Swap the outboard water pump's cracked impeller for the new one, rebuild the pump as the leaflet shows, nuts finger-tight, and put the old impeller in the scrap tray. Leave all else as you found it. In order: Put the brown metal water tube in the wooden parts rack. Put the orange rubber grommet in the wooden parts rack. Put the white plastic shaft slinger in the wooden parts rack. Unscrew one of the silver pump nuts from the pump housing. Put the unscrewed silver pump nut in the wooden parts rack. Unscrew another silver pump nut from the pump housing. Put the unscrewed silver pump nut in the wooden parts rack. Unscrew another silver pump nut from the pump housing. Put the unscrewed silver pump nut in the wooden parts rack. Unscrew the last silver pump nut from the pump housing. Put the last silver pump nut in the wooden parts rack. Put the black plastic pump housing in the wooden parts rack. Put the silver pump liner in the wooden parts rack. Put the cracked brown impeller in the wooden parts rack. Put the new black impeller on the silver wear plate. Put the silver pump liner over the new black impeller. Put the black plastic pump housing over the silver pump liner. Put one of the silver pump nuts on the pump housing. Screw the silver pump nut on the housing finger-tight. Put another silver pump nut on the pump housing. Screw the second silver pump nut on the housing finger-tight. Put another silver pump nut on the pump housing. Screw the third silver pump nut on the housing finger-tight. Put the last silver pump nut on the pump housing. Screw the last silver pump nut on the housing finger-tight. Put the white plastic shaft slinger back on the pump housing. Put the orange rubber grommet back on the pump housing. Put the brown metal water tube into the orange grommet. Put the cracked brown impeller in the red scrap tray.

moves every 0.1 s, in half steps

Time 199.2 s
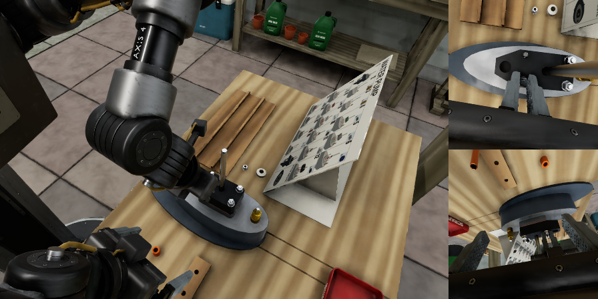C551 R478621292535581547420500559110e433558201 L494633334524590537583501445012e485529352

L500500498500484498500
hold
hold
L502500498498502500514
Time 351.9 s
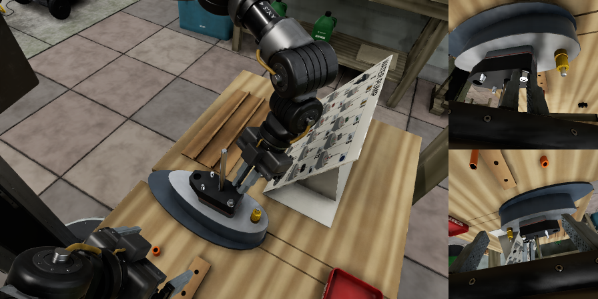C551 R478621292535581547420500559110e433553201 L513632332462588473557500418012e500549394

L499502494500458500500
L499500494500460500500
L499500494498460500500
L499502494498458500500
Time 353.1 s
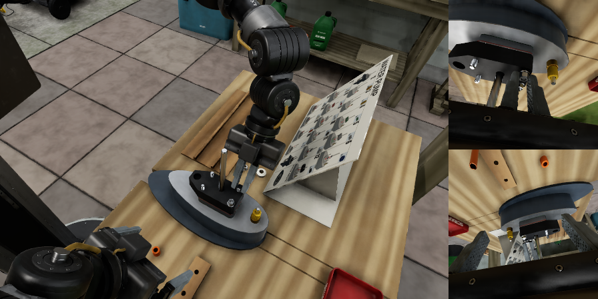C551 R478621292535581547420500559110e433553201 L513632331477588459587500451020e497555410

hold
L498500500500502500500
L500500502500516500500
L500500502500532500500
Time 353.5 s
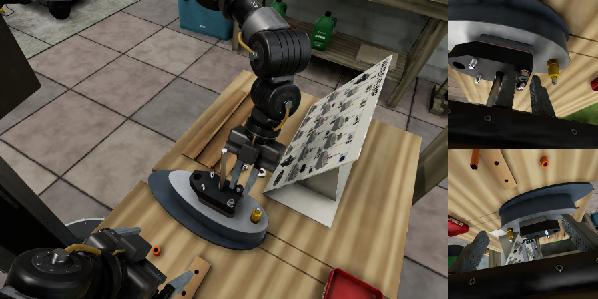C551 R478621292535581547420500559110e433553201 L513632331475588460585500447022e497554409

L500500500500542500500
L500500498500544500500
L500500500500542500500
L497500504500542500500
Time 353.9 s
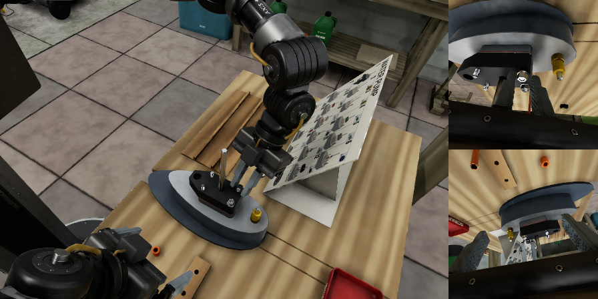C551 R478621292535581547420500559110e433553201 L513633331464588469566500425022e499551398

L497498504500542500500
L498498502500542500500
L498498500500542500500e502472432
L498500500500542498500
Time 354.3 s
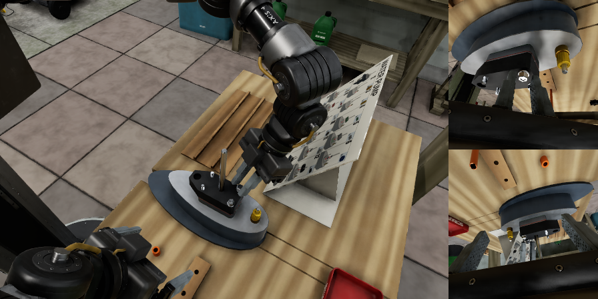C551 R478621292535581547420500559110e433553201 L512632332457588480541500409022e500546386

L500500500500542498500
L497502504502542500500
L500500502502542500500
L500500502500542500500
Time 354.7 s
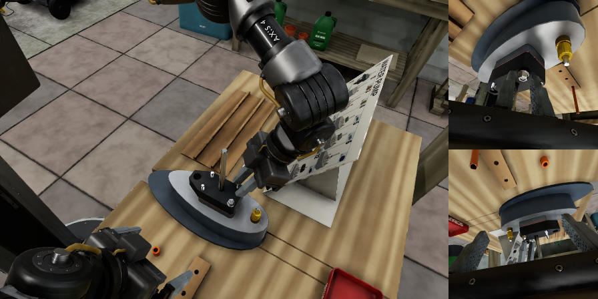C551 R478621292535581547420500559110e433553201 L512632332453588494512500401022e499543371

L500500500500542500500
L500500502500542498500
L500500502500542498500
L500500502500542500500
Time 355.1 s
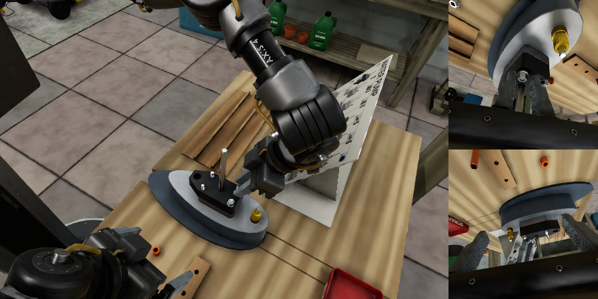C551 R478621292535581547420500559110e433553201 L512632332454588508482500402022e496541359

L500500502502542500500
L502498502502542500500
L500498502500542500500
L500500502500542500500
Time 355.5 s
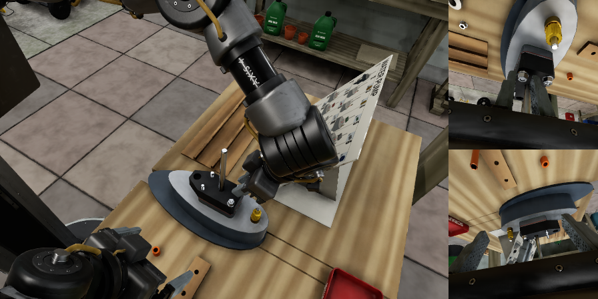C551 R478621292535581547420500559110e433553201 L513632332458588521454500411022e492539349

L500500502500542500500
L502500502500542500500
L502500502500542500500
L501500504500542500500
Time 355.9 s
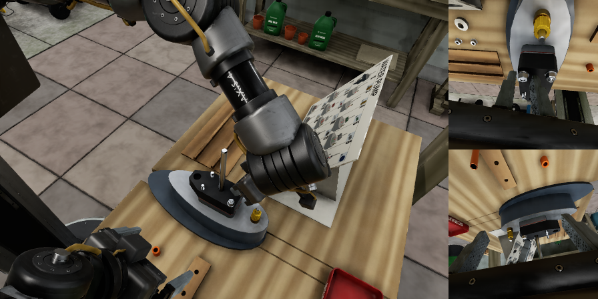C551 R478621292535581547420500559110e433553201 L513632333466588533430500428022e490540344

L502500502500542498500
L502500502500540498500
L500500502500526500500
hold
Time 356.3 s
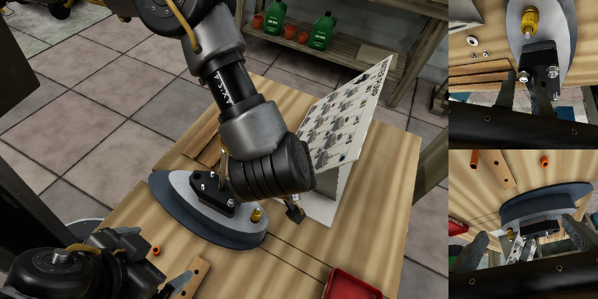C551 R478621292535581547420500559110e433553201 L513632333476588540414500449022e488537342

hold
L500500500500500500478
hold
hold
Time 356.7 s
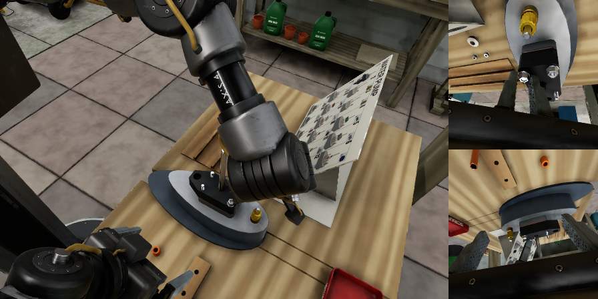C551 R478621292535581547420500559110e433553201 L513632333476588540414500450014e488537342

hold
L500500502500496500500
L500500502500482500500
L498502500500468500500
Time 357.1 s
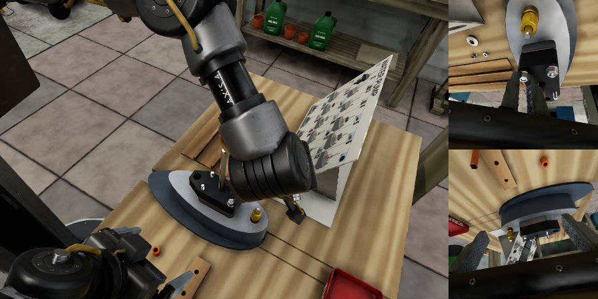C551 R478621292535581547420500559110e433553201 L513632333474588539416500446012e488538342

L498502500500460500500
L498502498500458500500
L498502498500456500500
L497502495500456500500e511508522
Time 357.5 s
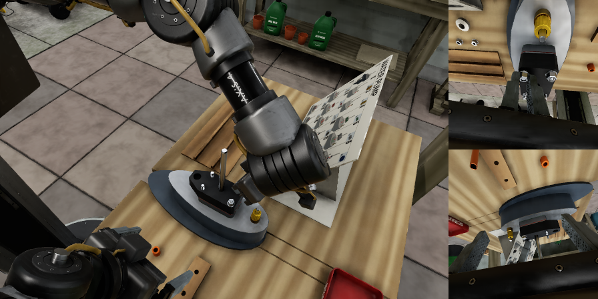C551 R478621292535581547420500559110e433553201 L513632333464588530435500424012e490541345

L497502495500458500500
L497500495500458500500
L494500497500458500500e516502541
L494500497500456500500e517496549
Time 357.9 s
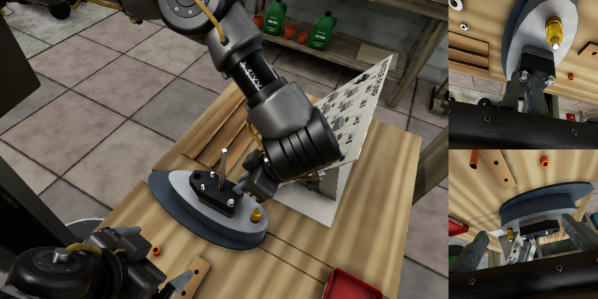C551 R478621292535581547420500559110e433553201 L513632333457588519460500408012e493542351

L495500495500456502500
L495500495500458502500
L495500495500458502500
L496500497500458502500e516500567
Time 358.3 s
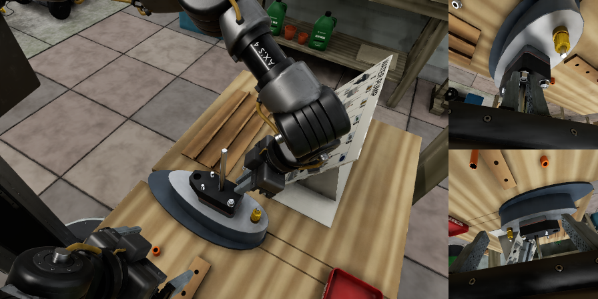C551 R478621292535581547420500559110e433553201 L513632333454588505489501401012e496543361

L497500495500458502500
L497500495500456500500
L497500495498456500500
L497500495498458502500
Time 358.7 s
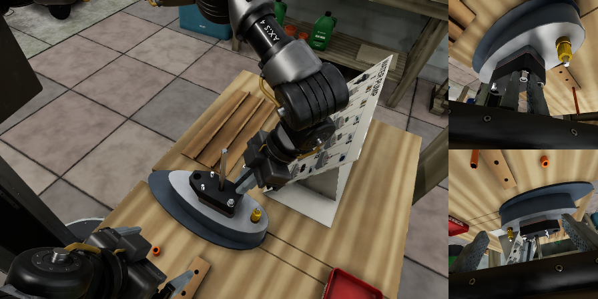C551 R478621292535581547420500559110e433553201 L513632332455589491519500402012e499544375

L497500495498458502500e506514566
L497502495500458502500
L497502495500458502500
L497502495500458500500
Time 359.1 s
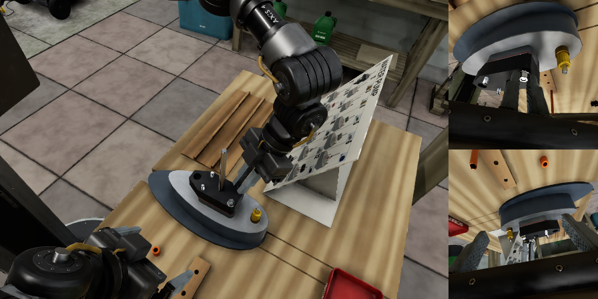C551 R478621292535581547419500559110e433553201 L513632332459589478547500412012e500547389

L497502493498458500500
L497502493498458502500
L499502494498458502500
L499502494500458502500
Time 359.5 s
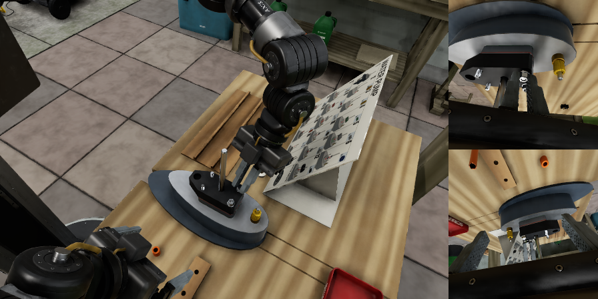C551 R478621292535581547420500559110e433553201 L513632332467589467571500430012e499551401

L499500494500458502500
L499500494498460500500
L499500494498474500500
hold
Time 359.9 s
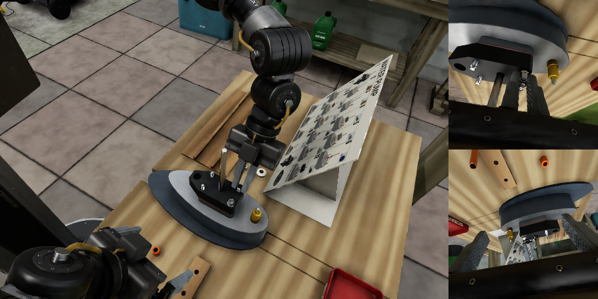C551 R478621292535581547420500559110e433553201 L513632332477589460587500450012e497555410

L497500495500498502500
hold
hold
L497500493498500500514
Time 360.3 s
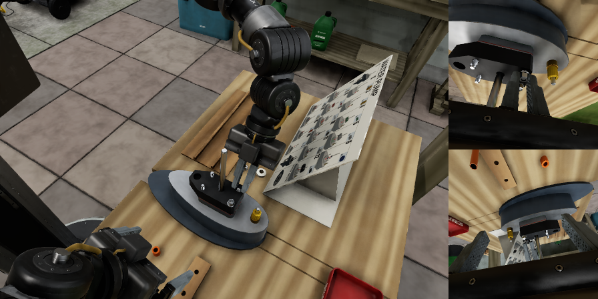C551 R478621292535581547420500559110e433553201 L513632332477589460587500451012e497555410

L497500493498500500510
hold
hold
L500500500500510500500
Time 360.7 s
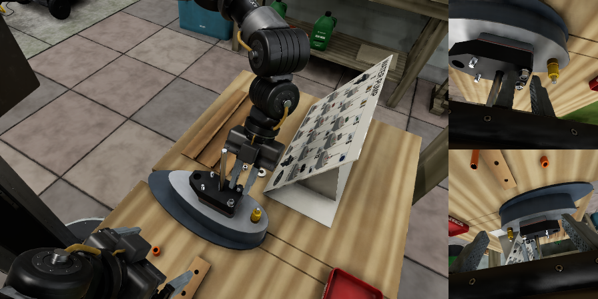C551 R478621292535581547420500559110e433553201 L513632331477588459587500451022e497555410

L500502502500526500500
L500500502500538500500
L500500500500542500500
L498500498500542500500
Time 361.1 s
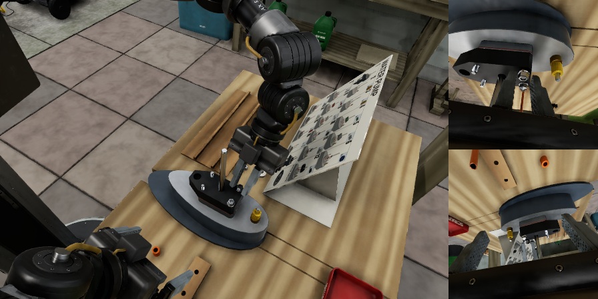C551 R478621292535581547420500559110e433553201 L513632331468588465574500433022e498553403

L498500502502542500500
L497498504502542500500
L497500504500542500500
L498500502500542500500e504470436
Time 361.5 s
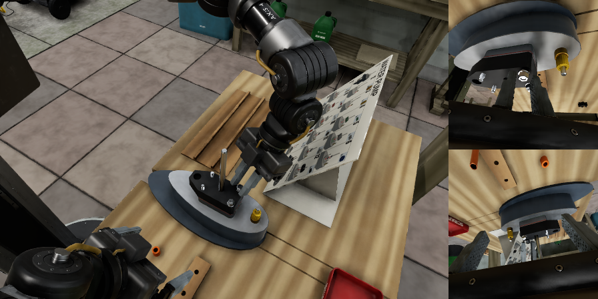C551 R478621292535581547420500559110e433553201 L512632332459588476551500414022e500549391

L500500502500542500500
L502498500500542498500
L500500500500542498500
L500500502500542500500
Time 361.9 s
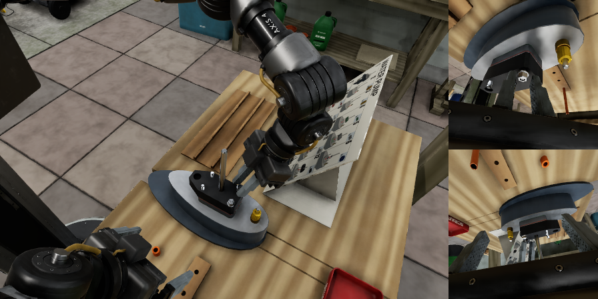C551 R478621292535581547420500559110e433553201 L512632332455588489523499403022e500544377

L500500502502542500500
L500500502502544500500
L498500502500542500500
L498500502500542500500
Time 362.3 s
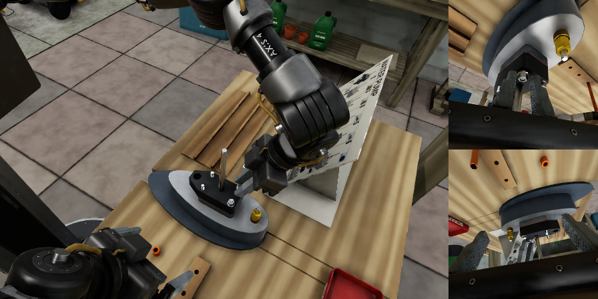C551 R478621292535581547420500559110e433553201 L512632332453588503494500400022e497542363

L500500502500542500500
L500498500500542500500
L500498500500542500500
L500500502500542498500
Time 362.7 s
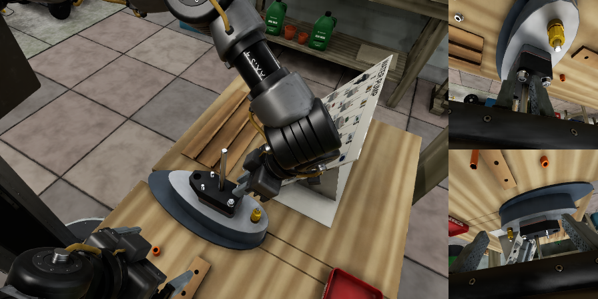C551 R478621292535581547420500559110e433553201 L512632332456588516464499407022e493540352

L499500504500542498500
L499500504500542500500
L502498502500542500500
L502500502500542500500
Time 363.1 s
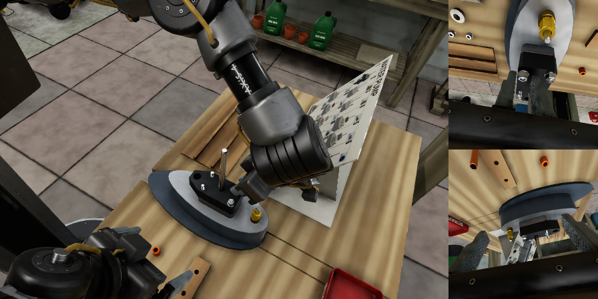C551 R478621292535581547420500559110e433553201 L512632333463588528439499421022e491539346

L502500502502542500500
L502500502502542500500
L502500502500542500500
L500500500500534500500
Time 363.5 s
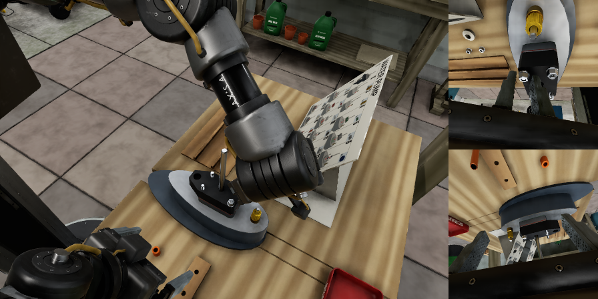C551 R478621292535581547420500559110e433553201 L513632333473588538418500443022e489539342

L500500500
hold
hold
hold
L500500500500500500478
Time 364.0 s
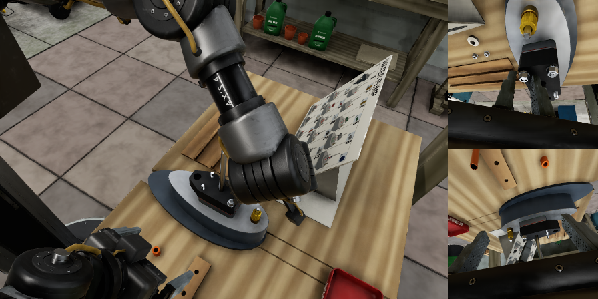C551 R478621292535581547420500559110e433553201 L513632333476588541414500449022e488538341

hold
hold
L500500502
hold
hold
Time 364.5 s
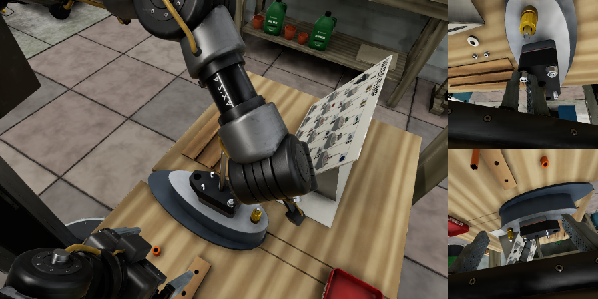C551 R478621292535581547420500559110e433553201 L513632333476588541414500449012e488538341

L498500502500492500500
L498500502500476500500
L498500502500462500500
L496500499500456500500
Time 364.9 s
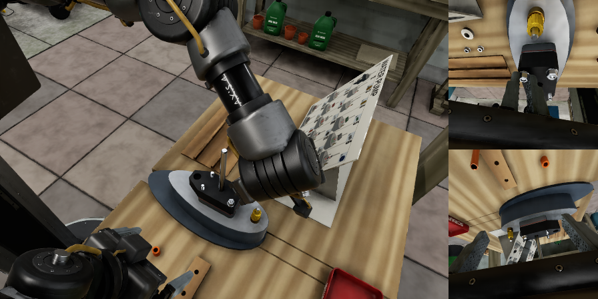C551 R478621292535581547420500559110e433553201 L513632333469588535425500434012e489540343

L496500499500458500500
L496500497500458500500e511506520
L496500497500458500500
L496500497500458500500e514502528
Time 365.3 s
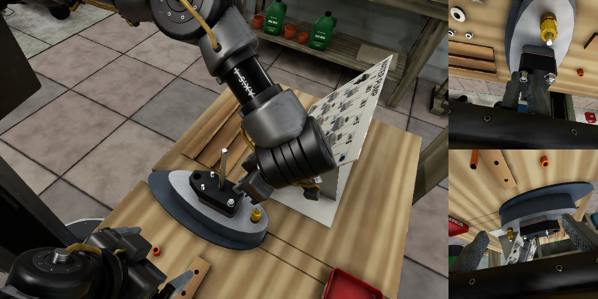C551 R478621292535581547420500559110e433553201 L513632333460588525447500415012e491542347

L496502497500458500500
L496502497500456500500
L496502497500458500500e517498547
L497502495500458500500
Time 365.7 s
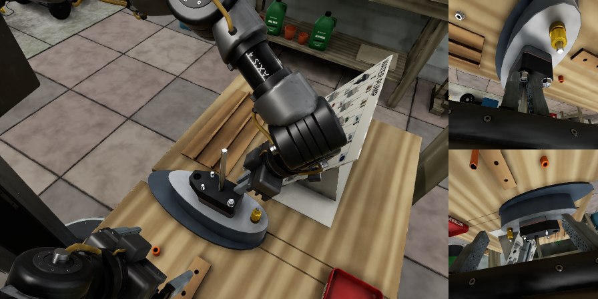C551 R478621292535581547420500559110e433553201 L513632333455588512475500403012e494542354

L497500495500458500500
L497500495500458502500
L497500495500458502500
L497500495500458500500e514502567
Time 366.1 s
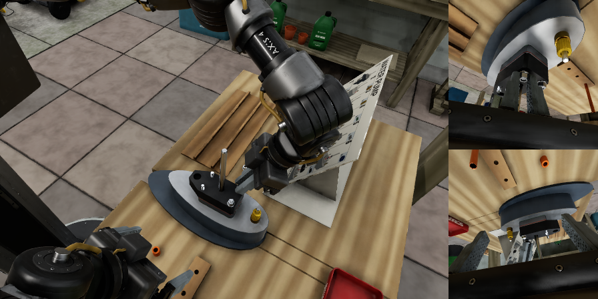C551 R478621292535581547420500559110e433553201 L513632332453588499504501400012e498543365

L497500495498456500500
L497500495498456502500
L497500495498458502500
L497500495500458502500
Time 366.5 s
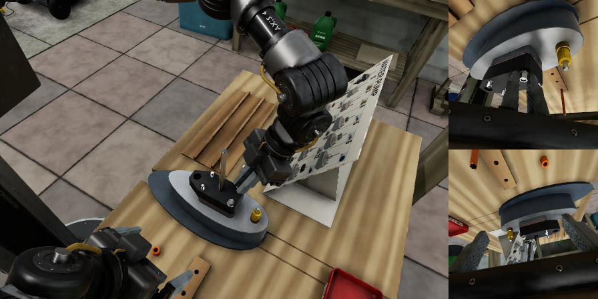C551 R478621292535581547420500559110e433553201 L513632332456589484534500406012e500545380

L497500495500458502500
L497500493500458502500e498514564
L497500493498458500500
L497500493498458500500
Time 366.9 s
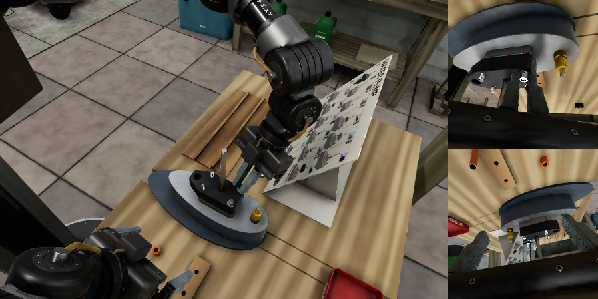C551 R478621292535581547420500559110e433554201 L513632332463589472560500420012e500548394

L497500491500458502500
L497500491500458502500
L497500491498458502500
L497500491498458500500
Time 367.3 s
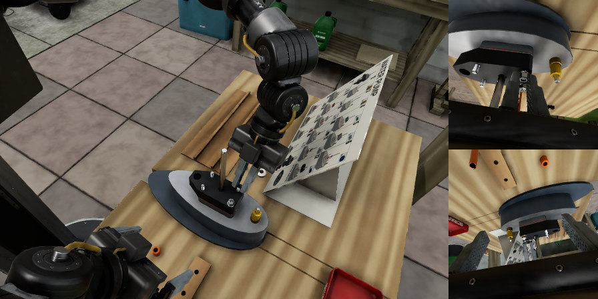C551 R478621292535581547420500559110e433553201 L513632332473589463581500441012e498552405

L497500491498468500500
L497500491498484502500
hold
hold
L497500491498500500515
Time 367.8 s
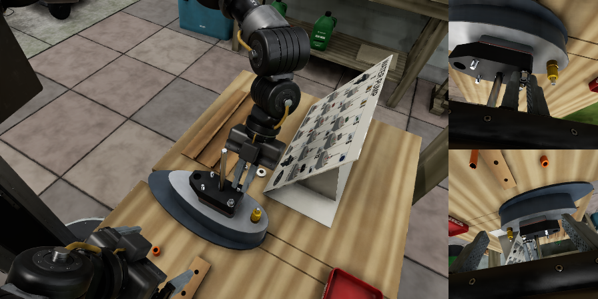C551 R478621292535581547420500559110e433553201 L513632332477589460587500451012e497554410

L497500491498500500510
hold
hold
L500500498500504500500
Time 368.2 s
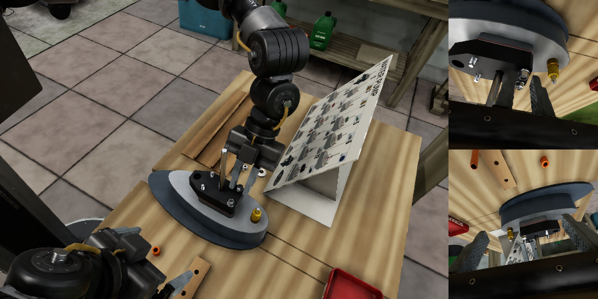C551 R478621291535581547420500559110e433553201 L513632331477588459587500451022e497555410

L500500502500518500500
L499500504500532500500
L498500502500540500500
L498500500500542500500
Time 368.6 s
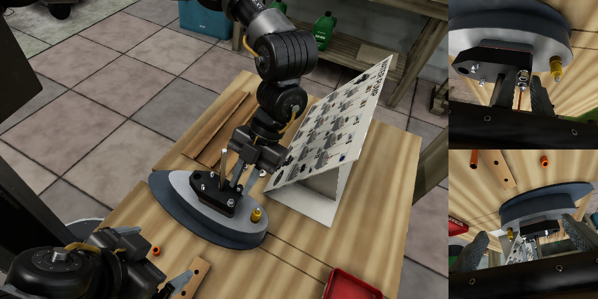C551 R478621292535581547420500559110e433553201 L513632331470588464577500436022e498553404

L498498500500542500500
L498498502500542500500
L498498502500542500500
L500500502500542500500
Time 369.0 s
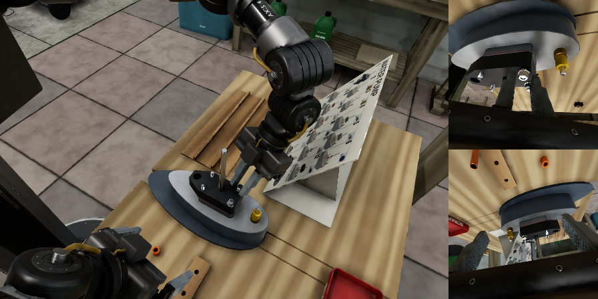C551 R478621292535581547420500559110e433553201 L512632331460588474554500416022e500549393

L500500502500542500500
L498500502500542500500
L498500500502542498500
L500500502502542498500
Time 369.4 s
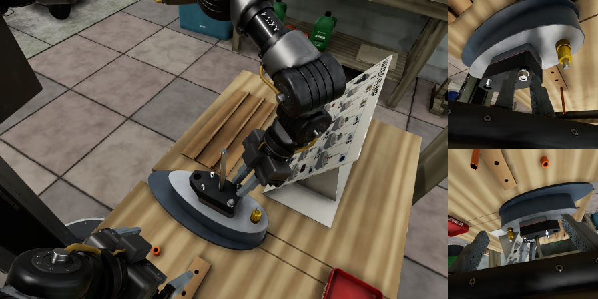C551 R478621292535581547420500559110e433553201 L512632332455588487527500404022e500545379

L500500502500542500500
L500500502500542500500
L500498502500542500500
L500500502500542500500
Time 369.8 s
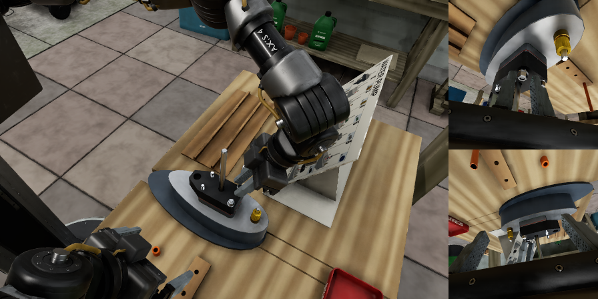C551 R478621292535581547420500559110e433553201 L512632332453588501498500400022e498542366

L500500502500544500500
L500502502500542498500
L500502502500542498500
L501500504502542500500
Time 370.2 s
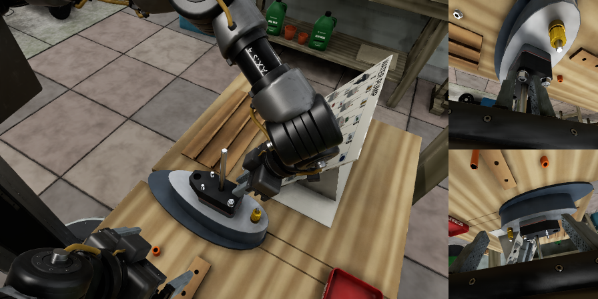C551 R478621292535581547420500559110e433553201 L512632332456588514468500405022e494541355

L501500504502542500500
L502500502500542500500
L502500502500542500500
L502500502500542500500
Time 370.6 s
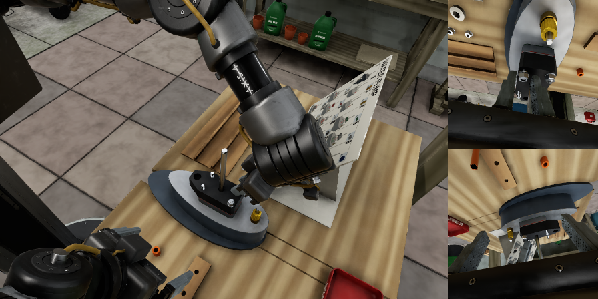C551 R478621292535581547420500559110e433553201 L513632333462588527441500419022e491540346

L502500502500542500500
L502498502500542500500
L502498502500542498500
L502500500500540498500
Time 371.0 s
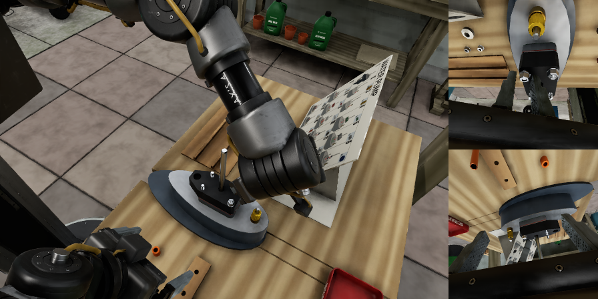C551 R478621292535581547420500559110e433553201 L513632333472588537420500440022e489539343

L500500500500526500500
L500500500
hold
hold
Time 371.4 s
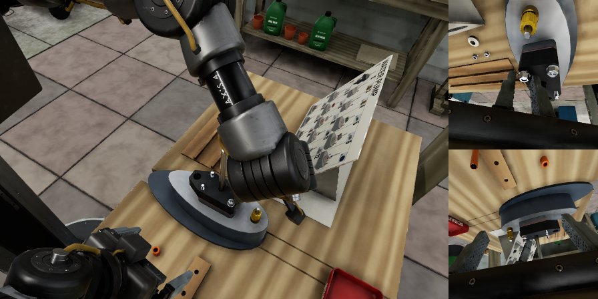C551 R478621292535581547420500559110e433553201 L513632333476588540414500449022e488538342

L500500500500500500478
hold
hold
hold
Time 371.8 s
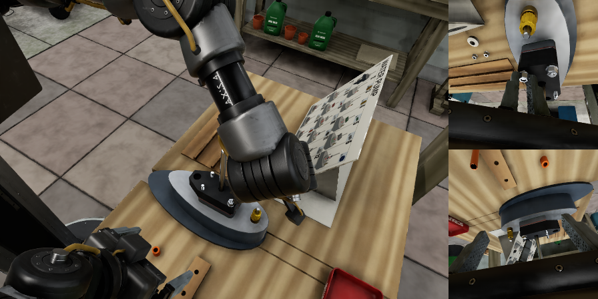C551 R478621292535581547420500559110e433553201 L513632333476588540414500449013e488538342

hold
hold
L500500502500490500500
L500500500500476500500
L498500500500462500500
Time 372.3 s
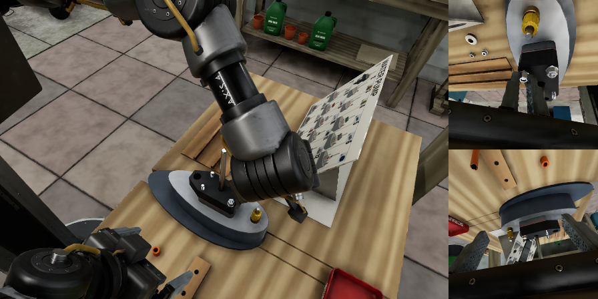C551 R478621292535581547420500559110e433553201 L513632333473588538418500443012e489539342

L498500498500458500500
L498500498500458500500
L498500498500458500500
L498498498500458500500e509500524
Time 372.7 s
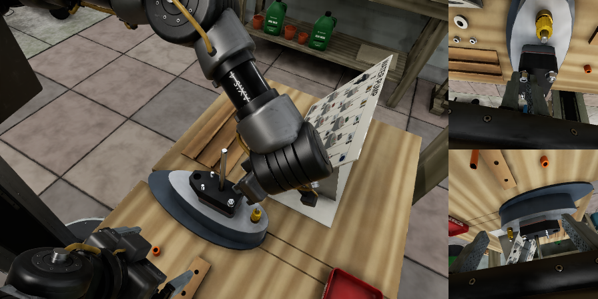C551 R478621292535581547420500559110e433553201 L513632333463588529438500421012e490542346

L498498498502458500500
L496498497500458500500
L497498495500458500500e516498541
L497498495500458500500
